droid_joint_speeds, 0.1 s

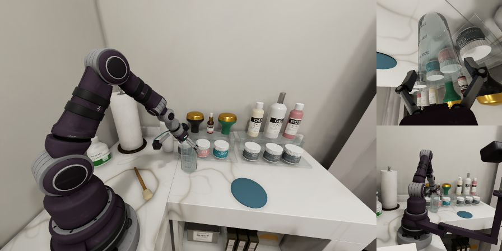R joints -15 29 2 113 7 6 9, 337 76 111, 53 5 -85, -9 100 0, 85. Camera 57 -268 418, 56 71 -44, 78 -62 0

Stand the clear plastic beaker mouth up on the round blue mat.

[0.00, 0.00, 0.00, 0.00, 0.00, 0.00, 0.00, 0.51]
